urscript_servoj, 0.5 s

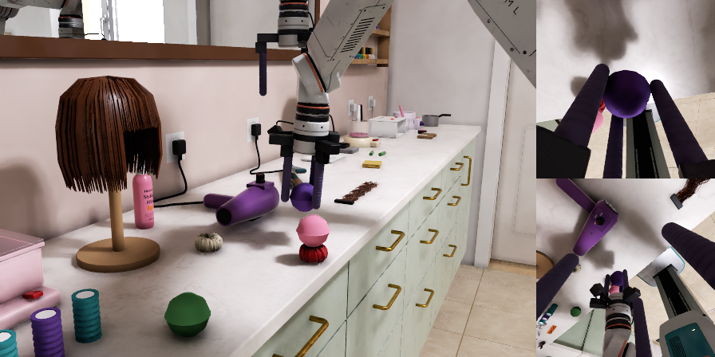R joints 149 -1 9 66 26 -100 39, 681 -176 1151, 0 0 -100, 0 -100 0, 116. L joints 146 -6 33 95 -5 -59 59, 582 -28 951, 8 0 -100, 0 -100 0, 60. Torso joints 655. Camera 181 869 1211, 46 -86 -22, -88 -47 0
servoj([2.5980, -0.0119, 0.1595, 1.1542, 0.4615, -1.7393, 0.6865]) # right
rq_move(0) # right
servoj([2.5416, -0.1038, 0.5754, 1.6571, -0.0943, -1.0216, 1.0344]) # left
rq_move(122) # left
set_torso([0.655])

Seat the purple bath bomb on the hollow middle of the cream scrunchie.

servoj([2.5997, -0.0119, 0.1595, 1.1560, 0.4614, -1.7392, 0.6867]) # right
servoj([2.4235, 0.0039, 0.4705, 1.4807, -0.1136, -1.1153, 0.8898]) # left
rq_move(135) # left
